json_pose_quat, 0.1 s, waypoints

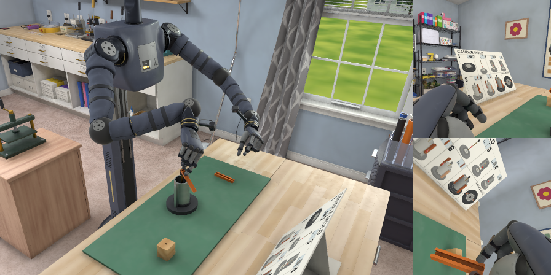R 555 -393 201, -13 -54 -83, 83 -52 20, 5, tips 17 33 124, 16 60 125, 7 45 64, -10 42 57, -22 42 52. L 624 -70 129, -9 -80 -59, -77 43 -46, 14, tips 15 -26 124, 15 -67 126, 6 -44 74, -10 -40 66, -21 -39 60. Base. Camera 1048 -1184 814, -41 78 -47, 88 48 3
{"right": {"position": [0.555, -0.393, 0.201], "rotation": [0.217, 0.850, 0.442, -0.188], "gripper": 0.005, "thumb": [0.017, 0.033, 0.124], "index": [0.016, 0.060, 0.125], "middle": [0.007, 0.045, 0.064], "ring": [-0.010, 0.042, 0.057], "little": [-0.022, 0.042, 0.052]}, "left": {"position": [0.624, -0.070, 0.129], "rotation": [0.230, 0.364, -0.815, 0.388], "gripper": 0.014, "thumb": [0.015, -0.026, 0.124], "index": [0.015, -0.067, 0.126], "middle": [0.006, -0.044, 0.074], "ring": [-0.010, -0.040, 0.066], "little": [-0.021, -0.039, 0.060]}, "base": [0.000, 0.000, 0.000]}

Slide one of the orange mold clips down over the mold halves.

{"right": {"position": [0.527, -0.388, 0.219], "rotation": [0.267, 0.735, 0.564, -0.264], "gripper": 0.000, "thumb": [0.017, 0.039, 0.122], "index": [0.017, 0.053, 0.124], "ring": [-0.011, 0.042, 0.057], "little": [-0.021, 0.041, 0.052]}, "left": {"position": [0.624, -0.069, 0.129], "rotation": [0.228, 0.367, -0.814, 0.388], "thumb": [0.015, -0.026, 0.125], "middle": [0.006, -0.044, 0.075], "ring": [-0.010, -0.040, 0.065]}}
